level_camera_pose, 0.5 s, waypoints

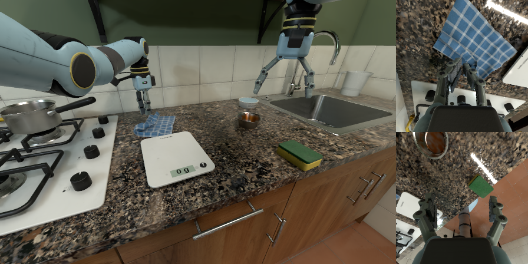R 228 119 431, 0 100 0, 91 0 -41, 104. L -206 236 597, 2 100 -3, 59 -3 -81, 3. Head 24 29. Camera 289, 0 48 88, 100 0 0
R557530358500600500591500459104 L448559399502600497559497419003 E500500

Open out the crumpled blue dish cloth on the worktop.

L448569400501600497539497408007
